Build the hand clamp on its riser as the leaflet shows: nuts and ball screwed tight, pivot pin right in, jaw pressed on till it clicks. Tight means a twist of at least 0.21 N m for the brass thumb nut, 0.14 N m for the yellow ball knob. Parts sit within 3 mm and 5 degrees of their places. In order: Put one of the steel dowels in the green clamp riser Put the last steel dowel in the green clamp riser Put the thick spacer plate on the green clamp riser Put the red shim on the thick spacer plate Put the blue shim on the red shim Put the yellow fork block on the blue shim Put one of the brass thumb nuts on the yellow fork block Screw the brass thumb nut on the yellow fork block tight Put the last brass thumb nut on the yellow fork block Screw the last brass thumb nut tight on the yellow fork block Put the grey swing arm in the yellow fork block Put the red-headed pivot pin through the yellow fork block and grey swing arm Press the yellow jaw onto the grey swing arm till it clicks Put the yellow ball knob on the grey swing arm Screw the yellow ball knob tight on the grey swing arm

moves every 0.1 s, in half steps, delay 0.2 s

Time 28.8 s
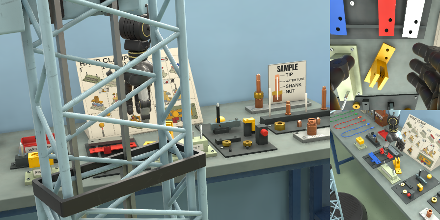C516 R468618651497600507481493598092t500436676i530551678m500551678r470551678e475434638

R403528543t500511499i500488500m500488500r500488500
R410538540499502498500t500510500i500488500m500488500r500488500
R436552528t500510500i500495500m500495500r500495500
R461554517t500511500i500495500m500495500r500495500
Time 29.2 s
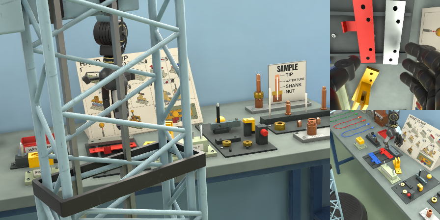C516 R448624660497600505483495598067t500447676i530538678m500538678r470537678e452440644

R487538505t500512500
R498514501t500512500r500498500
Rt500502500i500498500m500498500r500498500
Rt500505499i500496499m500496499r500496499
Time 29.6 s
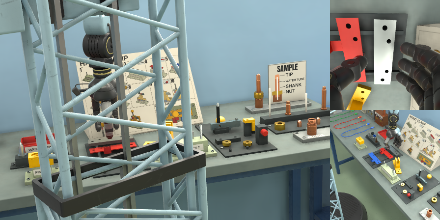C516 R443631662498600505483495598050t500460676i530533678m500533678r470533678e446448646

Rt500502500i500499500m500499500r500500501
R500510500t500503500i500499500m500499500r500499500
R500526500t500508499i500497500m500497500r500498500
R500530500t500502500i500501500m500501500r500501500
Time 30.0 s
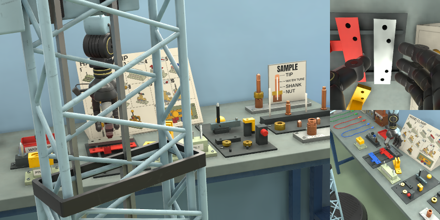C516 R443632662498600505483495598044t500464676i530531678m500531678r470531678e447448646

R500518500
hold
hold
hold
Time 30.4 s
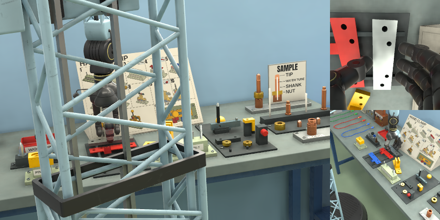C516 R443636662498600505483495598043t500466675i530532678m500532678r470532678e447452647

R501516497
R502530495t500501500i500499500m500499500r500498500
R500526496t500504500i500495500m500495500r500495500
R500510500r500495500
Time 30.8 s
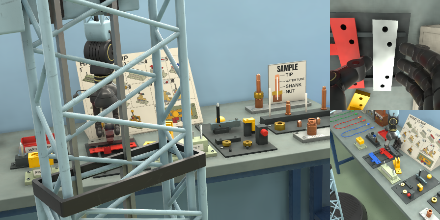C516 R443639661498600505483495598043t500466675i530532678m500532678r470532678e448455648

Rt500504500i500495500m500495500r500495500
Rt500504499i500498499m500498499r500498499
Rt500515496i500493498m500493498r500492498
Rt500525491i500488496m500487496r500487496
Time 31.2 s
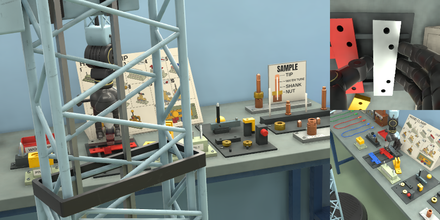C516 R443640661498600505483495598035t500470675i530528678m500528678r470528678e448456648

Rt500527489i500486496m500486496r500485495
R500498500t500527490i500485496m500485496r500484496
R500490500t500525490
R500480500t500525491i500486496
R500470500t500524491m500486496r500485495
R500468500t500523491i500487496m500487496r500486495
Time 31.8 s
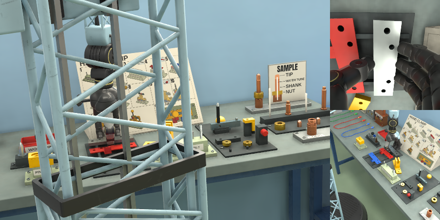C516 R443639661498600505483495598034t500471675i530528678m500528678r470528678e448455648

R500474500t500522492
Rr500487496
hold
R500498500
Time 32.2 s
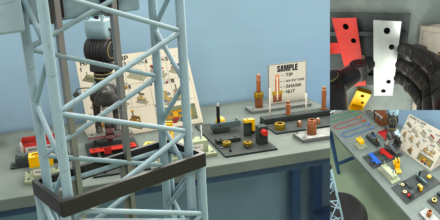C516 R443634661498600505483494598034t500471675i530528678m500528678r470528678e448451647

hold
R502480499
R505450497
R518424488500498500500
R540420474i500488497
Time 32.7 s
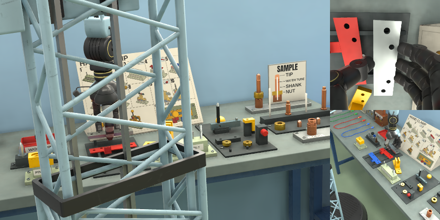C516 R444628661498600505483494598034t500471675i530528678m500528678r470528678e448447646

R565436460
R584462454
R592482448500498500500e605482480
R594490447e608492478
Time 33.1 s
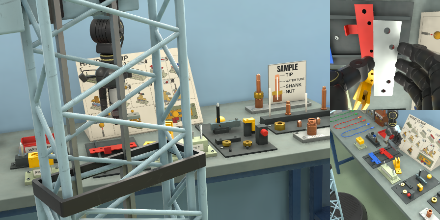C516 R455618655498600505482494598034t500471675i530528678m500528678r470528678e459434641

R593492445e608494473
R593492445500498500500e605496468
R593492445e601496464
R592492443e596494459
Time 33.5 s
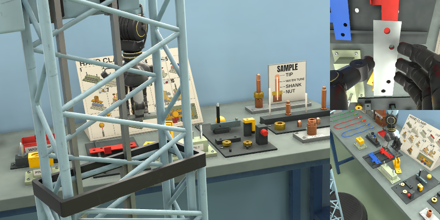C516 R474617644498600506480494598034t500471675i530528678m500528678r470528678e481433636

R590492444t500521493m500488497e594496456
R590492444500498500500e591496450
R582498449e580502454
R567510459e566512466
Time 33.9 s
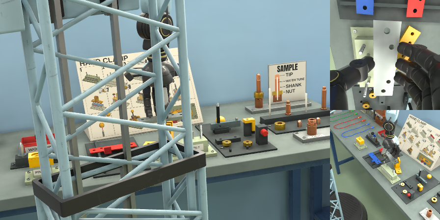C516 R492616633498600506479494598034t500470675i530528678m500528678r470528678e501432627

R541512475e541516480
R518506490e519510492
R503500496
hold
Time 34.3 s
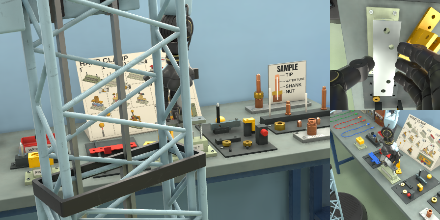C516 R502618627497600506479494598034t500470675i530528678m500528678r470528678e511434622

hold
R500506500t500520493i500489497m500489497r500488497
R500512500
R499514498
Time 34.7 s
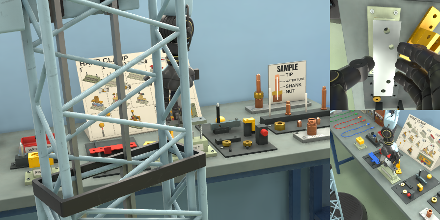C516 R502619627497600506479494598034t500470675i530528678m500528678r470528678e511435622

R500510500500498500500
hold
hold
hold
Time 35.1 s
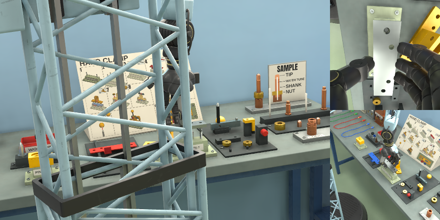C516 R502621627497600506478494597034t500470675i530528678m500528678r470528678e512438623

R499512498
R499528498
R499538498499502498500
R501536502t500515496i500492498m500492498r500491498
R500532500t500505498i500497499m500497499r500497499
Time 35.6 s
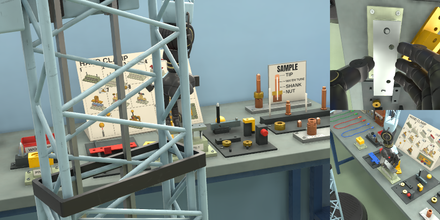C516 R502626627498600505478494597034t500470675i530528678m500528678r470528678e512442625

R500524500t500499500i500501500m500501500r500501500
R501512497
Ri500501500m500501500r500501500
Rt500499500i500501500m500501500r500501500
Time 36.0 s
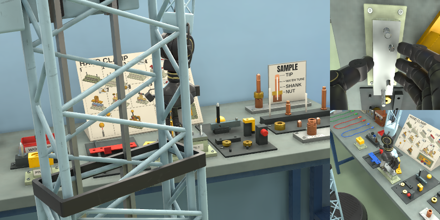C516 R502632627498600505479495598037t500468676i530529678m500529678r470529679e513448627

Rt500497500i500503500m500503500r500503500
Rt500493500i500507500m500507500r500508500
Rt500490500i500508500m500508500r500509500
R498496501t500494500
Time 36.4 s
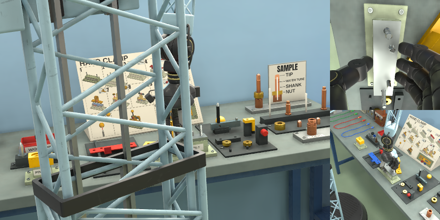C516 R502632627498600505479494598044t500465676i530532678m500532678r470533679e513448627

R497488499r500503499
R496466500
R488446499
R478440501
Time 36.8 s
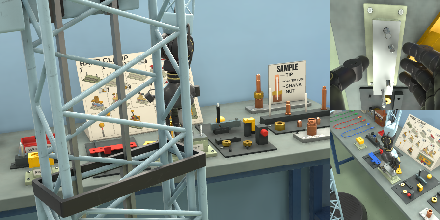C516 R502630627498600505479494598055t500460676i530538678m500538678r470539678e512445626

R470452500
R480474502
hold
hold
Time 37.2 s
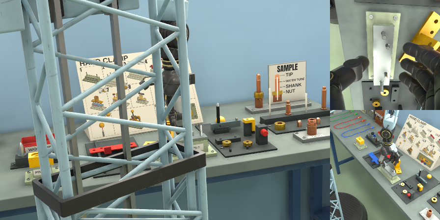C516 R498619627498600506479494598055t500460676i530538678m500538678r470539678e507436626

hold
R498498501t500495502i500508502m500505501r500507502
Rt500481505i500529503m500519504r500531503
Rt500466505i500556496m500537503r500563493
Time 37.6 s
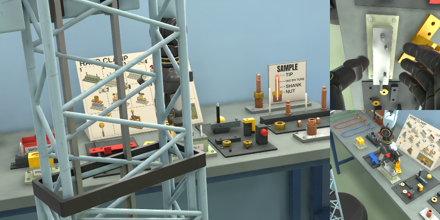C516 R498619627498600505479494598055t500460676i530538678m500538678r470539678e507435626

Rt500456499i500567484m500542499r500563486
Rt500464496i500556477m500533496r500551479
Rt500476494i500527485m500518496
Rt500489497i500514490r500515489
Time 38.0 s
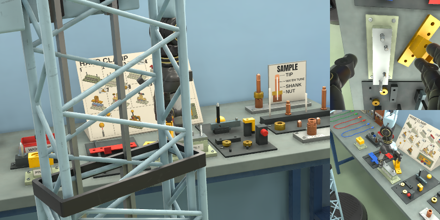C516 R497619627498600505479494598132t500423680i530602672m500578681r470603672e507435626

Rt500495498i500507494r500507494
Rt500499499
R487496500t500504500m500496500
R465490503503500501500t500507500m500493500
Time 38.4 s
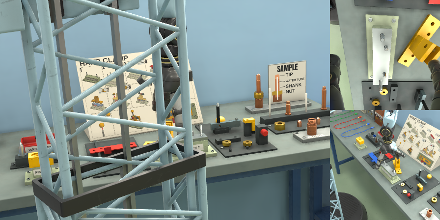C516 R497619627498600505479494598152t500408676i530623658m500590678r470624658e507435626

R436494507505498502500t500509500m500490500
R412506509508498502500t500510499m500490499e480516518
R399518511508498502500t500509499m500490499
R395520512510500501500t500508499m500490499
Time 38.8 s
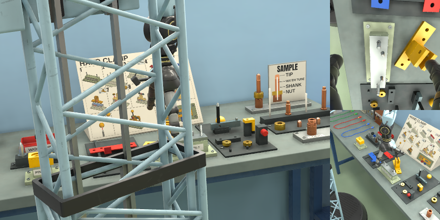C516 R489618628497600508478492597141t500416677i530620661m500580679r470625657e503436628

R393520512511500503500t500507500m500490500
R392522511511498503500t500506500m500490500
R392522511511498503500t500507500m500489500
R396524513511498503500t500508500m500489500e456548533
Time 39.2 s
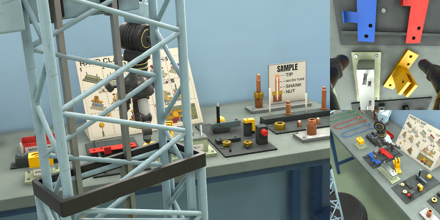C516 R465623631496599515478484596116t500427676i530620661m500566678r470625657e495444635

R411526512508498502500t500508499m500488500e464550526
R431528508507498501500t500508500m500488501
R461522503505500502500t500509500m500488500
R482510501t500509500m500489500
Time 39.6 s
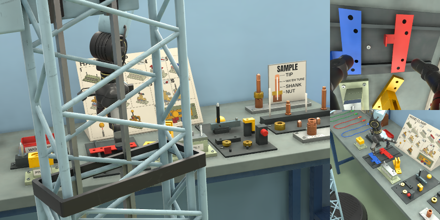C516 R448627633494598520477479595097t500434676i530620661m500554678r470625657e486453641

Rt500510500m500489500
Rt500509500m500489500
Rt500509500m500488500
Rt500510500m500488500
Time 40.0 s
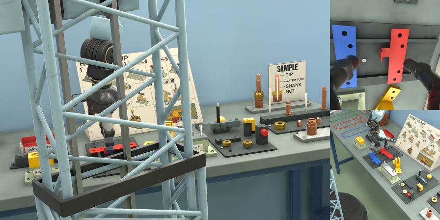C516 R445629633494597522478477595073t500444676i530620661m500540678r470625657e485455642

Rt500511500m500488500
Rt500512500m500494500
Rt500512500m500495500
Rt500512500m500496500
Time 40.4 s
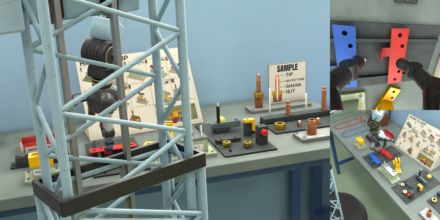C516 R445629633494597522478477595046t500457676i530620661m500526678r470625657e486455642

Rt500512500
Rt500512500
Rt500504499i500504496m500493498r500499501
R500510500t500501500m500499500r500500499
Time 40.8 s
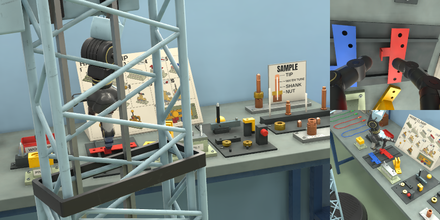C516 R445629633494597522478477595030t500469676i530620661m500522678r470625657e486455642

R500528500t500502500m500501500r500500499
R501540497t500505499m500496499r500500501
R501542497500498500500t500513496i500501499m500482493r500498503
R501532497t500502500i500505495m500502500r500501500
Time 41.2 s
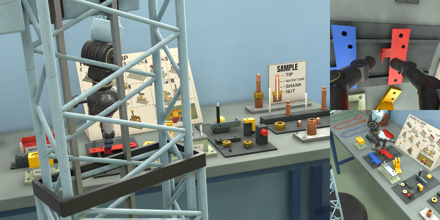C516 R445633633494597522478477595024t500473676i530619662m500520678r470624657e486460642

R500518500t500500501i500505496
Ri500505496m500513504r500501499
Rt500498501i500505496m500505502
Rt500502501i500504496m500498501
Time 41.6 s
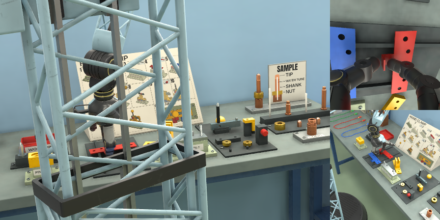C516 R445638633493597522477477595018t500477675i530620661m500519677r470625657e486465643

Rt500504500m500495500
Rt500505500i500502498m500494500
Rt500505500m500494500
Rt500505500m500495500
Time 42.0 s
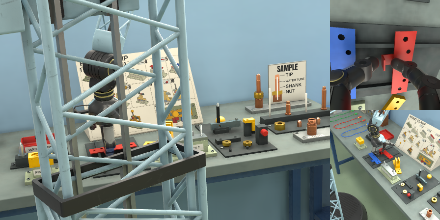C516 R445638633493597522477477595015t500480676i530621660m500518678r470625657e486465643

Rt500505500m500494500
Rt500505500m500494500
Rt500501500m500494500
Rt500504498m500493497
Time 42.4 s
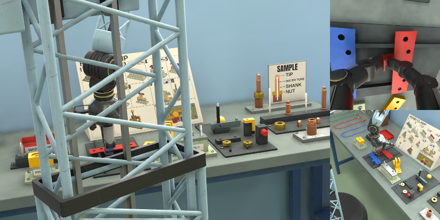C516 R445638633493597522477477595005t500484676i530621660m500512678r470625657e486465643

Rt500515493i500500499m500479488r500495504
Rt500524487i500496503m500466478r500493506
Rt500527485i500493505m500463475r500493506
R499494498t500527486i500494505r500492506
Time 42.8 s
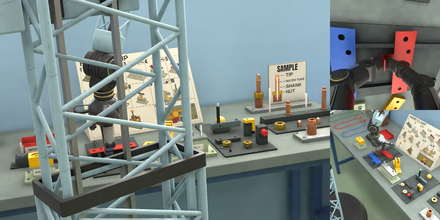C516 R445638633493597522477477595000t500486675i530619662m500507677r470622659e486465643

R499486498i500496503r500492506
R500478500t500526486r500492506
R500472500i500498501m500463476r500492505
R501474502r500492505e500474496
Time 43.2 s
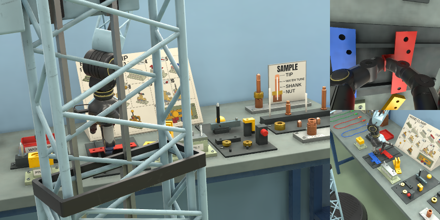C516 R445636633493597522477477595000t500488675i530610669m500507676r470612667e486462643

R500484500r500493504e501484497
R500494500i500496502r500492504e504496498
Ri500495503
Ri500495503r500495503
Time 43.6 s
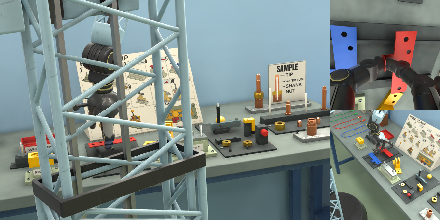C516 R445633633493597522477477595000t500488675i530608670m500507676r470604672e486459642

R500496500i500495503r500495502
R504470498
R510440497
R532422492502502499500
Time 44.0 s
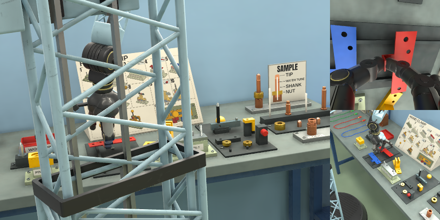C516 R445632633493597521477478595000t500488675i530602674m500507676r470596676e486457642

R556426481e549422460
R581448472e580446450
R596472468500502500500e596470446
R604488466503504501500e599486444
